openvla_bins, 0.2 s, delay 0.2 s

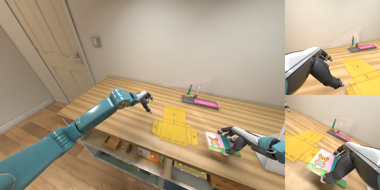R 361 215 439, -35 67 66, 29 -59 76, 52, tips 15 0 125, 16 90 126, 6 45 63. L 50 58 563, 59 63 51, -17 71 -68, 49, tips 15 -3 124, 15 -91 125, 6 -44 74. Base. Head 12 38. Camera 506, 0 -79 -62

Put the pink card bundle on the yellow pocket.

91 118 145 128 128 128 99 128 128 128 128 128 128 128 128 128 128 128 128 128 128 128 130 128 128 128 128 128 128 128 128 128 128 128 128 128 128
